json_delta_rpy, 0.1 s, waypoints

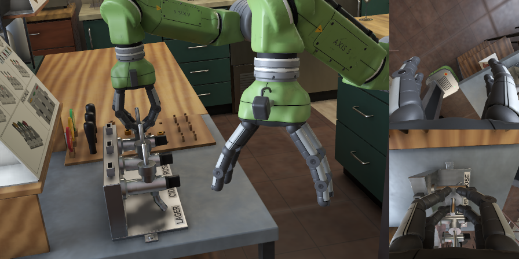R 585 -55 124, 0 0 -100, -100 1 0, 8, tips 20 -12 145, 18 12 145, -18 7 143, -18 -5 143. L 422 361 168, 11 16 -98, 84 -54 0, 126, tips 18 74 147, 18 -74 147, -18 -74 147, -18 74 147. Base. Camera 608 924 501, -13 -92 -38, -98 18 -7

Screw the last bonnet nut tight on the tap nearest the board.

{"right": {"position": {"x": 1.2, "y": -2.1, "z": 1.1}, "rotation": {"roll": -0.6, "pitch": 0.0, "yaw": -26.0}, "grip": 0.00, "thumb": {"thumb_x": -2.0, "thumb_y": 14.2, "thumb_z": -7.0}, "index": {"index_x": 1.0, "index_y": -22.0, "index_z": -12.0}, "middle": {"middle_x": 1.0, "middle_y": -13.0, "middle_z": -7.0}, "ring": {"ring_x": 1.0, "ring_y": 8.2, "ring_z": -3.1}}, "left": {"position": {"x": -0.3, "y": -1.3, "z": 0.6}, "rotation": {"roll": 0.0, "pitch": -0.2, "yaw": -0.3}}, "base": {"forward": -0.3, "left": -0.1, "turn_left": 0.0}}
